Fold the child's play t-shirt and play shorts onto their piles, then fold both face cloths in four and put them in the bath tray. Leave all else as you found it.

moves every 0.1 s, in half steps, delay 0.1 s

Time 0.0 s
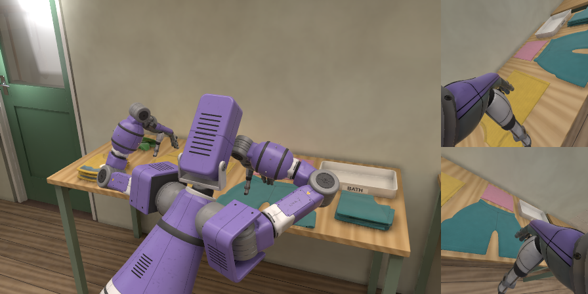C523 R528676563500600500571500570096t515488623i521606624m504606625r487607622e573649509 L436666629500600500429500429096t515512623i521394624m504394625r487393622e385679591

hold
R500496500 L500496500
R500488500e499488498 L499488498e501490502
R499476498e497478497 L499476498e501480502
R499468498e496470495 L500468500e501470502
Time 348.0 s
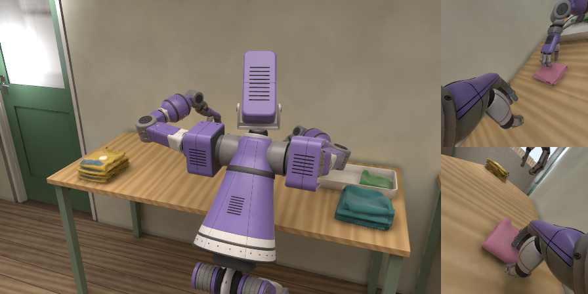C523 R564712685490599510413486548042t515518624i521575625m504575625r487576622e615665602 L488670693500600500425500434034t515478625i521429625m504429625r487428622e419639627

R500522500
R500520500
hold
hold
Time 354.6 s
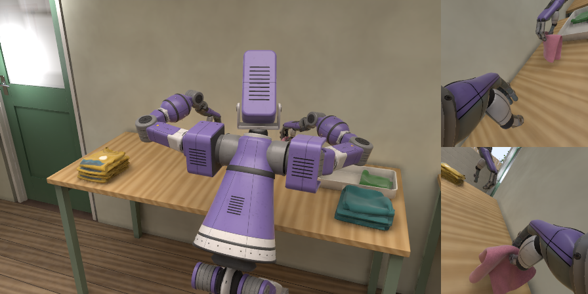C523 R579680686480594527442467575006t515540622i521562625m504561625r487558622e631654589 L488670693500600500425500434034t515478625i521429625m504429625r487428622e419639627

R559484494501526502500m501494498e525482468
R557486496501526502500
R560486493501528502500
R560490493501528502500m500494498
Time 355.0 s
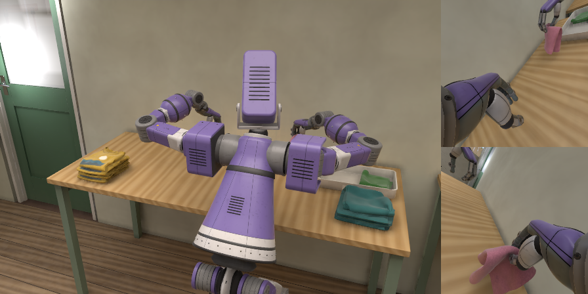C523 R592676684485594531459465584006t515540622i521561625m505561625r487557622e637650582 L488670693500600500425500434034t515478625i521429625m504429625r487428622e419639627

R561492495501528502500
R563496496502528499500
R564498498502528499500r500499500
R561500497503528500500
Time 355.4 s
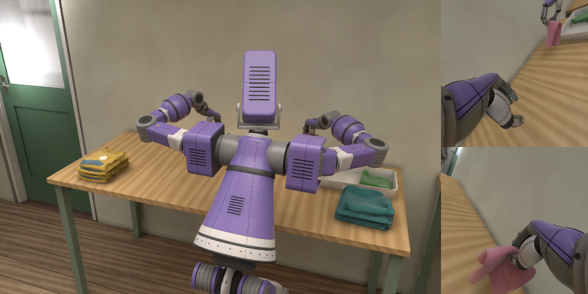C523 R606675684492593535478464591006t515540622i521561625m504561625r487557622e640649576 L488670693500600500425500434034t515478625i521429625m504429625r487428622e419639627

R560500499503526500500e508494482
R560500499500524500500
R561500497500526500500
R561502500502526499500
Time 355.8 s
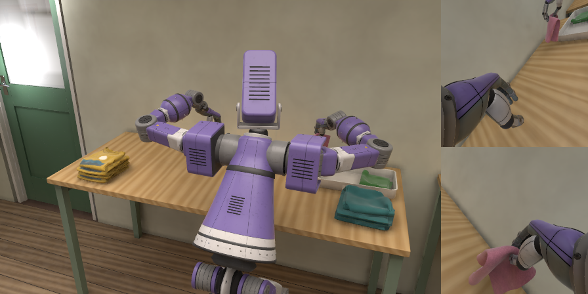C523 R620675683499593537496463593006t514540622i521561625m504561625r487557622e642648572 L488670693500600500425500434034t515478625i521429625m504429625r487428622e419639626

R559502502502524499500
R557500499502522499500
R557498499502522499500
R554498498503522500500
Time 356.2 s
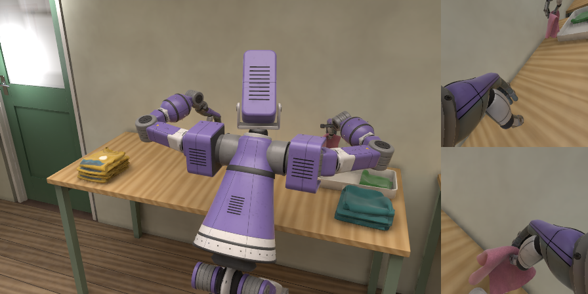C523 R633675683506593537513462592006t514540622i521561625m504561625r487557622e643649570 L488670693500600500425500434034t515478625i521429625m504429625r487428622e419639626

R550498499503520500500
R547500499502518499500
R543502500502518499500e500498503
R538508501502516499500e500498503
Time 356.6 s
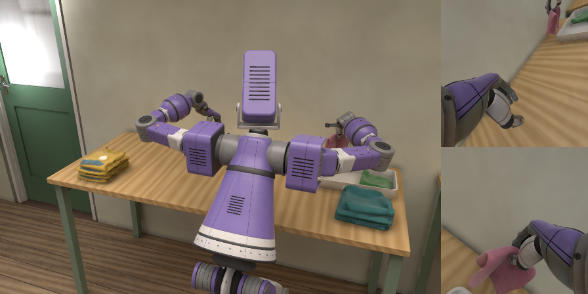C523 R644675683511592537527461588006t514540622i521561625m504561625r487557622e643650569 L488670693500600500425500434034t515478625i521429625m504429625r487428622e419639626

R534514503502514499500t503513495
R531518502502512499500
R525520502502510499500
R516518497502508499500
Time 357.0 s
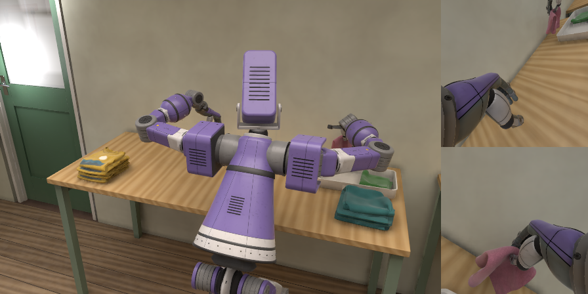C523 R652678684516592537535460585006t513540622i521561625m504561625r487557622e643651570 L488670693500600500425500434034t515478625i521429625m504429625r487428622e419639627

R502516490
R495516488
R493516485
R493514482
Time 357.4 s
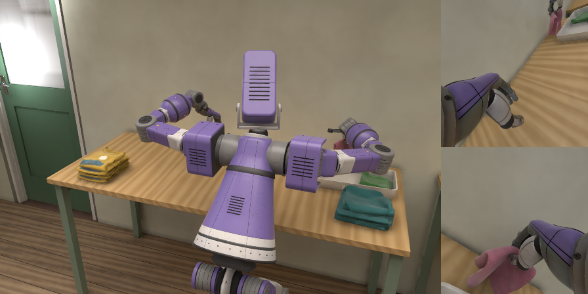C523 R652682682517591537537459584006t513540622i521561625m504561625r487557622e643653569 L488670693500600500425500434034t515478625i521429625m504429625r487428622e419639627

R493510480
R490508477
R488506474
R486506472
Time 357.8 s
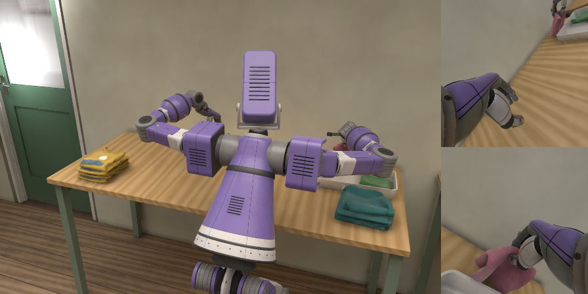C523 R651684677517591537537459584006t513540622i521561625m504561625r487557622e644654564 L488670693500600500425500434034t515478625i521429625m504429625r487428622e419639627

R485506471498500501500
R485506468497500503500
R487506466
R486510465496500501500e506494471
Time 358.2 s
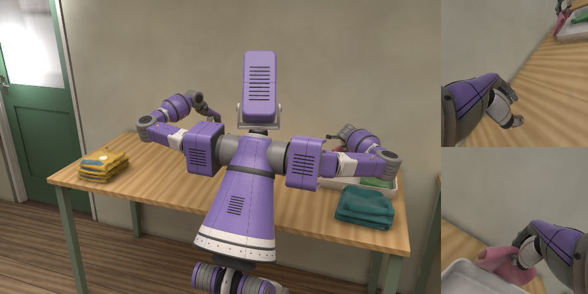C523 R647685670516592536537460584006t513540622i521561625m504561625r487557622e646654558 L488670693500600500425500434034t515478625i521429625m504429625r487428622e419639627

R486512465496500501500e506492474
R484514466494500502500i499490497e505494475
R484516466494500502500
R485516468493500504500
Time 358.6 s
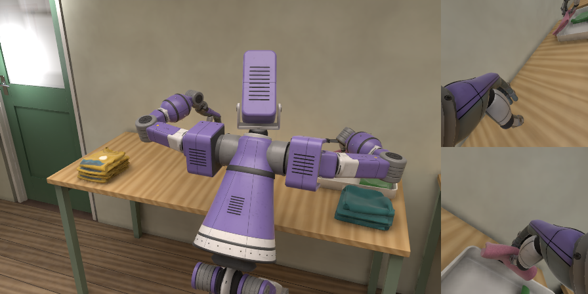C523 R644688662515593533538464585006t513540622i521560625m504561625r487557622e647653552 L488670693500600500425500434034t515478625i521429625m504429625r487428622e419639627

R484518469493500504500r501498500
R486520472493500504500
R488524474491500505500t504514495i500490497
R489526475488500505500r500499499
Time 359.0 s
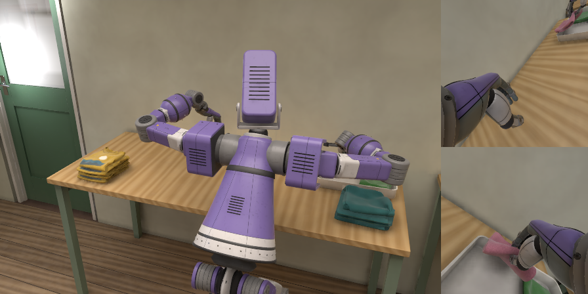C523 R641692655513595528538469587006t513540622i521560625m504561625r488556622e647653548 L488670693500600500425500434034t515478625i521429625m504429625r487428622e419639627

R489526478488500505500
R491526481488500505500i499490496m500493497r500499499
R493524482490500506500
R494522484491500505500
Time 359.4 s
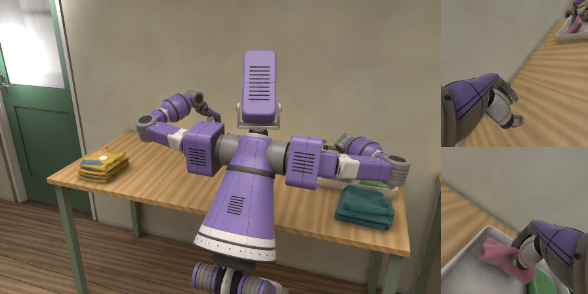C523 R639698650509598520539478589006t514539623i522559625m504560625r488556622e647654546 L488670693500600500425500434034t515478625i521429625m504429625r487428622e419639626

R494520484490500503500
R494518487490500503500
R495514491491500505500i499490497
R498514491493500504500m500494498
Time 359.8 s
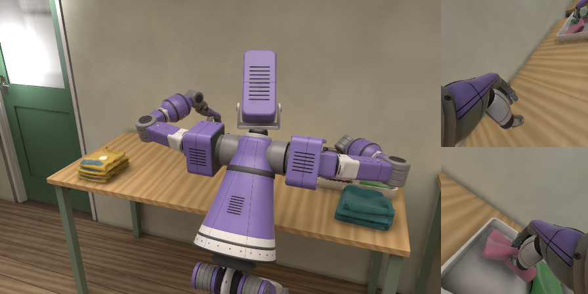C523 R637703647506599513540486591006t513539623i521559625m504560625r488556622e647654546 L488670693500600500425500434034t515478625i521429625m504429625r487428622e419639626

R499514493493500504500
R498512494493500504500
R497510497494500502500t504516494r500498500
hold
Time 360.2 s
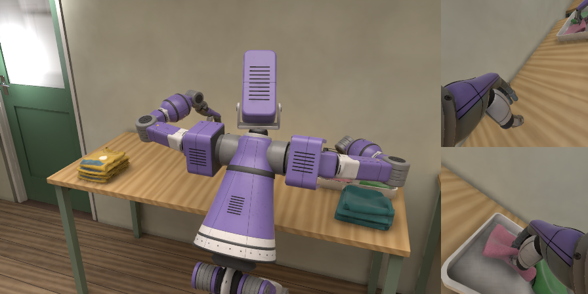C523 R637705645503600508540492591006t513538623i521559625m504560625r488556622e647654546 L488670693500600500425500434034t515478625i521429625m504429625r487428622e419639626

R499502498
Ri499490496
hold
R500502500497500500500
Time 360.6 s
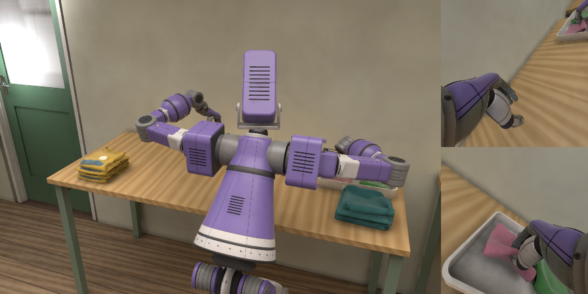C523 R636706645503600507540492591006t513538623i521559625m504560625r487555622e647654546 L488670693500600500425500434034t515478625i521429625m504429625r487428622e419639627

R500510500491500502500
R499518498487500506500
R500520497484502509500
R497516497484500509500i500490497e498496523
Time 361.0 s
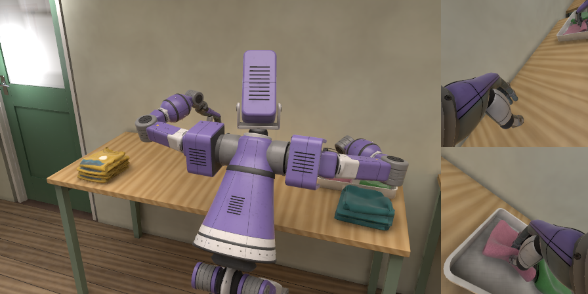C523 R636709644500600500540500592006t513538623i520558625m504559625r487555622e647655548 L488670693500600500425500434034t515478625i521429625m504429625r487428622e419639626

R496510495484500506500t503511496i500494498m500496498r500501500e500492518
R499504496488500505500t502501500i500499500m500500499r500505500
R497500497493500504500t502489501i500509500m500508500r500509499
R496498495494500502500t502494501i500504500m500503500r500507500
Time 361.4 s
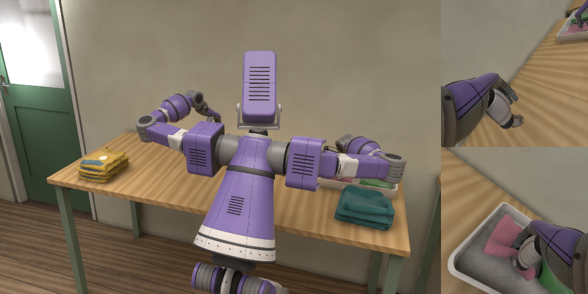C523 R635711643496599490540511591009t513536624i521559625m504560625r487558622e647654552 L488670693500600500425500434034t515478625i521429625m504429625r487428622e419639627

R496498493t502490500i500508500m500507500r500509500
R498494491t500496500i500503500m500502500r500504500
R497486490t500492500i500507500m500507500r500508500
R497480490t500491500i500509500m500509500r500509500
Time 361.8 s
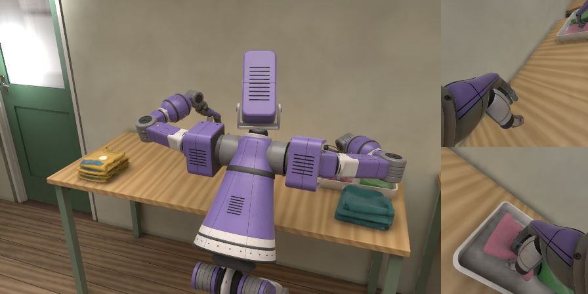C523 R635709641495599488540513591025t515526624i521567625m504567625r487567621e647654552 L488670693500600500425500434034t515478625i521429625m504429625r487428622e419639627

R495472491504500499500t500493500
R495464491506500498500t500499500i500501500m500502500r500501500
R495462494506500498500t500498500i500502500m500502500r500502500
R493464495506500498500t500497500i500502500m500502500r500503500
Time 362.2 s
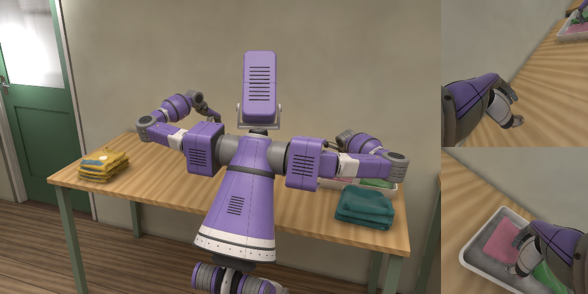C523 R634703639496599491540510591039t515520624i521574625m504574625r487574622e648652549 L488670693500600500425500434034t515478625i521429625m504429625r487428622e419639627

R492462497505500496500i500504500m500504500r500504500
R489458496506500498500t500497500
R483456499506500498500t500497500i500503500m500503500r500503500
R477460498504500499500t500497500r500503500
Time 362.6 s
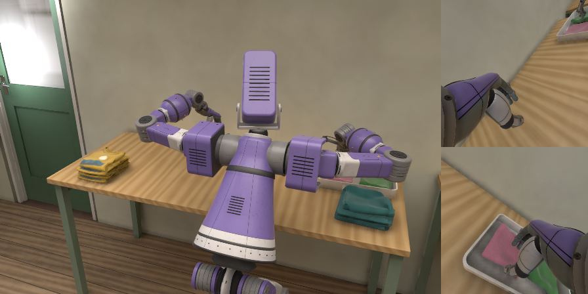C523 R632694639498600495540505591046t515516624i521577625m504578625r487578622e648649547 L488670693500600500425500434034t515478625i521429625m504429625r487428622e419639627

R472462501504500499500t500497500i500503500m500503500r500503500
R466464503r500502500
R460468506502498499500t500496500i500504500m500503500r500503500
R456470507502496499500t500498500i500502500e498486525
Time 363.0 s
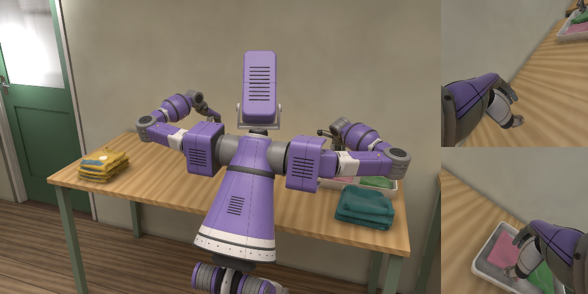C523 R625686639499600498540502592052t515513624i521581625m504581625r487581622e648648549 L488670693500600500425500434034t515478625i521429625m504429625r487428622e419639627

R453472509502496499500t500496500i500504500m500504500r500504500
R448474510502496499500t500498500i500502500m500502500r500502500
R444478511500494500500t500496500i500504500m500504500r500504500
R444482511500494500500t500498500i500502500m500502500r500502500
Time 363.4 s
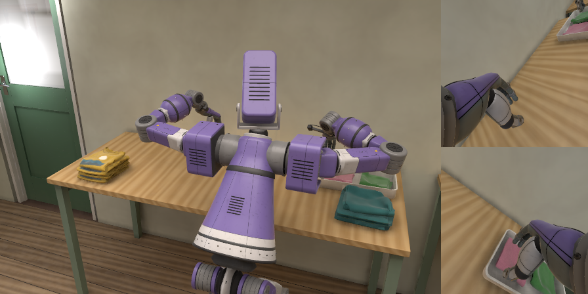C523 R614680641501600500537500593059t515510624i521584625m504584625r487585622e647645556 L488670693500600500425500434034t515478625i521429625m504429625r487428622e419639627

R445488510501496502500t500496500i500504500m501504500r500504500
R450492509501496502500t500498500i500502500m501502500r500502500
R455494509500494500500t500497500i500503500m500503500r500503500
R462498509
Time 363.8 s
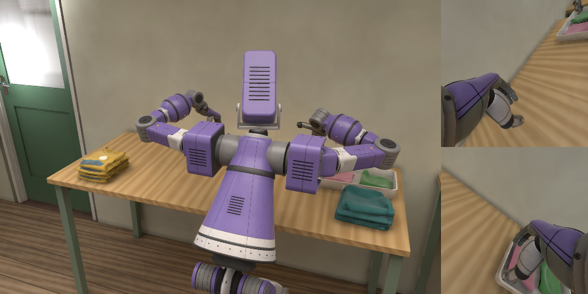C523 R602677643500600500534500594066t515506624i521588625m504588625r487588622e645645564 L488670693500600500425500434034t515478625i521429625m504429625r487428622e419639627

R478500505500498500500
R493500501
hold
hold
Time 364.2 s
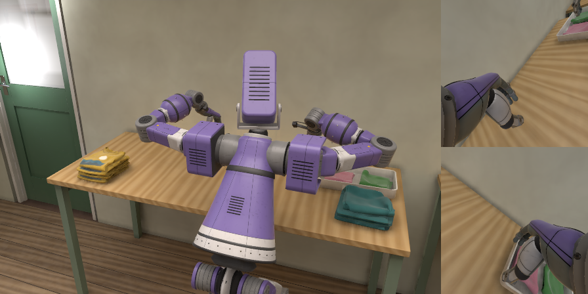C523 R598677644500600500532500595069t515505624i521589625m504589625r487590622e644645569 L488670693500600500425500434034t515478625i521429625m504429625r487428622e419639627

R497494500500498500500t500498500i500502500m500502500r500502500 L502498496500498500500t500502500i500497500m500497500r500497500
R493486498500496500500e502484499 L503494492
R490480495500496500500t500493500i500506500m500506500r500506500e498484504 L504490489500496500500t500508500i500492500m500492500r500492500
R489476494500496500500t500498500i500501500m500502500r500502500e500488503 L504490486500494500500t500502500i500498500m500498500r500498500
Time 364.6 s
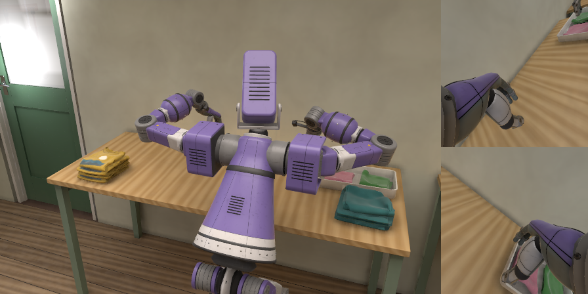C523 R597675644500600500531500595073t515503624i521591625m504591625r487591622e644644569 L489669692500600500426500433038t515479625i521426625m504426625r487426622e419639626

R486474493500494500500t500494500i500506500m500506500r500506500 L505490485500494500500t500507500i500494500m500494500r500494500
R483470493500494500500t500498500i500502500m500502500r500502500 L506488482500494500500t500502500i500499500m500499500r500499500
R485474495500494500500t500492500i500507500m500507500r500507500 L504490483500494500500t500507500i500493500m500493500r500493500
R486476496t500498500i500502500m500502500r500502500 L504490486500496500500t500502500i500498500m500498500r500498500
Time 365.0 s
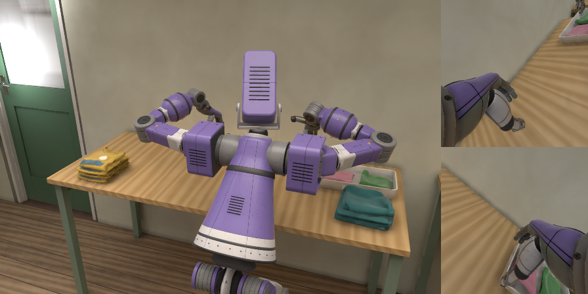C523 R594669642500600500527500596084t515497624i521596625m504596625r487597622e643641570 L490667688500600500429500429049t515485625i521421625m504421625r487421622e418639625

R489478499500496500500t501494499i500506500m500507500r500507500 L504492486499496498500t500506500i500493500m500494500r500494500
R492484499500496500500t501494498i500506499m500507500r500507500 L504494489t500510500i500490500m500490500r500490500
R496490498 L502496493500498500500t500515500i500485500m500485500r500485500
Rt500496499 Lt500518499i500487501m500483500r500486500
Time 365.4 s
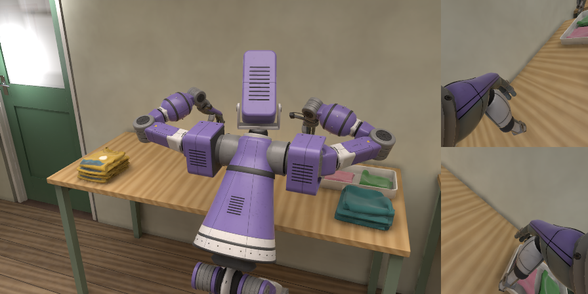C523 R592665642500600501524499597096t515490623i521605625m504604625r487605622e642639572 L490665685500600500431500428068t515494625i521411625m504412625r487411622e417638624

R500500500 Lt500515498i500486499m500485500r500488500
Lr500491500
Lr500493500
B498500500
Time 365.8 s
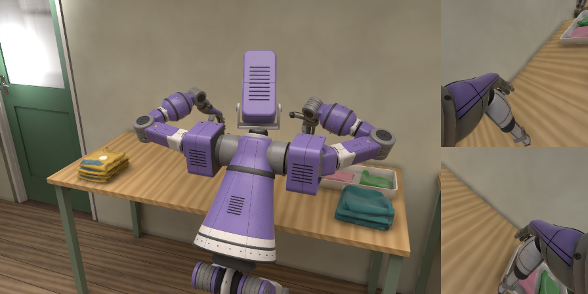C523 R592665642500600500524499597096t515487623i521604625m504606625r487607622e642639572 L490665685500600500431500427096t515511623i521395625m504395625r487396622e417638624

B490501500
B478504499
B466506499
B456508499
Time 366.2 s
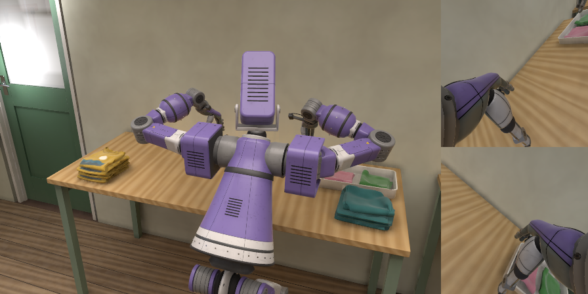C523 R589665637500600500524500597096t515487623i521604625m504606625r487607622e640639568 L488665680500600499431499428096t515512623i521395624m504394625r487393622e415638620

B447509499
B441510499
B438510499
B437510499
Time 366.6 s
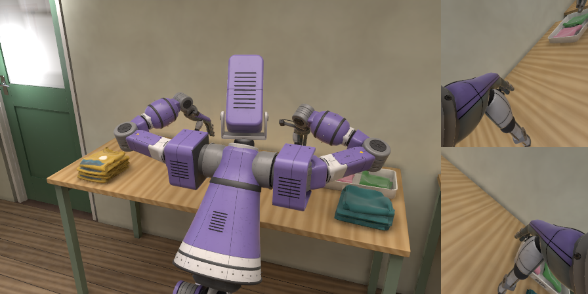C523 R576665616500600500524500597096t515487623i521604625m504606625r487607622e628639549 L474665660500600499431500428096t515512623i521395624m504394625r487393622e403638602

L500500500 B440510498
B443510498
B449509499
B457507500
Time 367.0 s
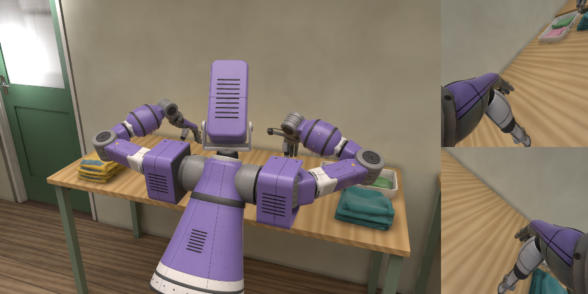C523 R561664593500600501525499597096t515487623i521604625m504606625r487607622e613639525 L460665638500600500430500428096t515512623i521395624m504394625r487393622e389638580

B468506499
B481504499
B492501500
hold
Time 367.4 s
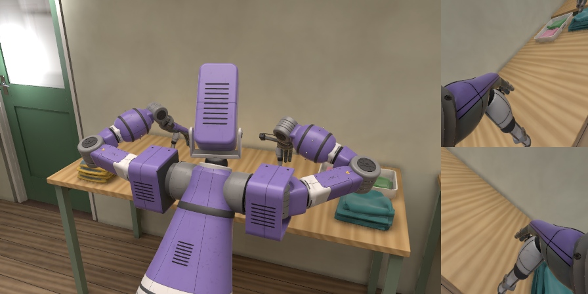C523 R554664582501600501525499597096t515487623i521604625m504606625r487607622e604639512 L453665627500600500430500428096t515512623i521395624m504394625r487393622e380638567

R503502503
hold
hold
hold
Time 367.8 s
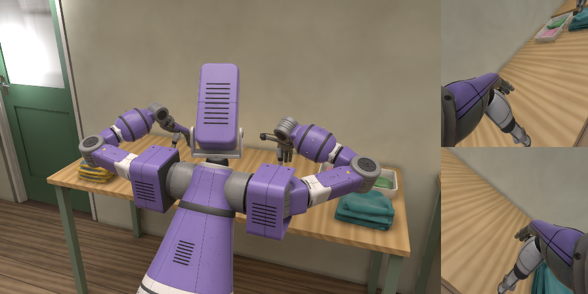C523 R555665583500600500525499597096t515487623i521604625m504606625r487607622e605639512 L454665628500600500430500428096t515512623i521395624m504394625r487393622e380638567

hold
hold
hold
hold
